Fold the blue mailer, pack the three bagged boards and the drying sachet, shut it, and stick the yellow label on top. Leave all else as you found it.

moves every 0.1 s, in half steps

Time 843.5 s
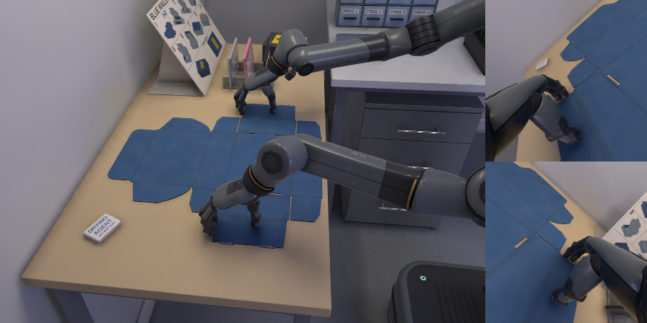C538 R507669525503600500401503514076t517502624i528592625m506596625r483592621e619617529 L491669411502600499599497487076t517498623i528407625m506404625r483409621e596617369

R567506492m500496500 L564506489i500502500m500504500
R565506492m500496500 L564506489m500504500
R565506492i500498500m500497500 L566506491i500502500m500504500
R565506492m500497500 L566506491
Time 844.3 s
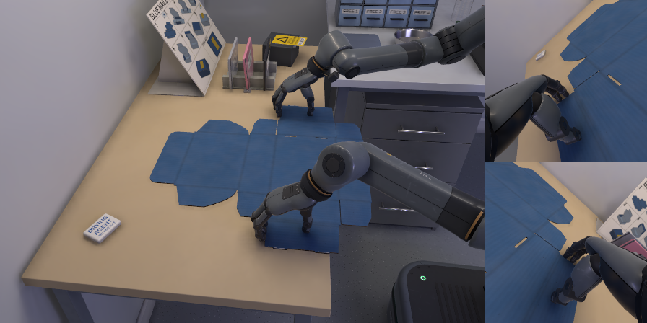C538 R532669521503600500401503513073t517502624i528591625m506592624r483592621e644629539 L517669407503600500599497487073t517498623i528409625m506409624r483409621e616625352

R534506497 L533506494m500502501
R517508497i500499500 L517506497
R506508499
Rm500497500
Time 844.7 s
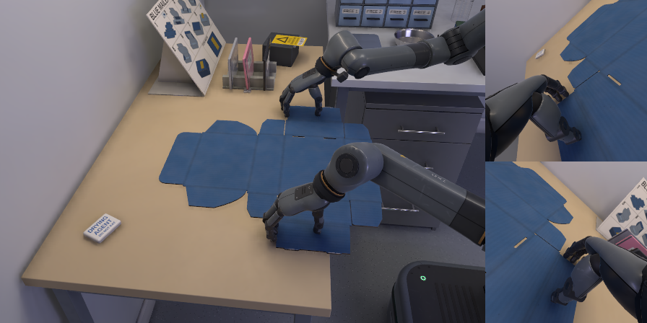C538 R538669520503600500401503513073t517502624i528591625m506592625r483592621e648629540 L522669406503600500599497487073t517498623i528409625m506409625r483409621e619625350

hold
R503504500 L502504501
R502486497 L500488507500502497500
R506464492499502502500m500498500 L498474520500504497500m500501500
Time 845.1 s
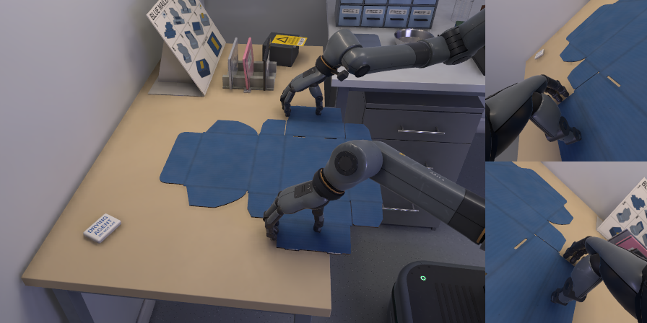C538 R538667520504600500401504514072t517502624i528590625m506590625r483592621e648629540 L522667407504600499599496486072t517498623i528410625m506410625r483409621e618625350

R519440474501502513500m500501500 L498468550500508500500i500499500
R536430457504504522500i500501500 L502478580502512501500i500499500m500498499
R550430445505504528500m500502500 L505488600500514503500m500499500
R558442436505504531500 L505496607500516503500m500499500
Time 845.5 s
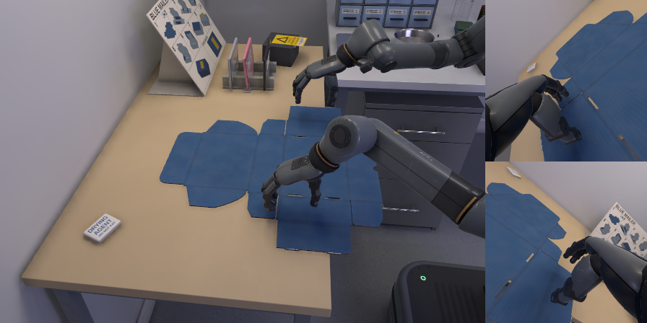C538 R546653510486599503402486516073t517502624i528591625m506591625r483592621e655632540 L523663425502600499597497477073t517498623i528409625m506409625r483409621e612626357

R565462431506504533500 L505498610500516503500
R570478427506504533500e577524474 L505500610500516503500
R575488423505504531500e580520471 L506502608502516504500
R578496423505504531500e584516465 L508506599503514502500
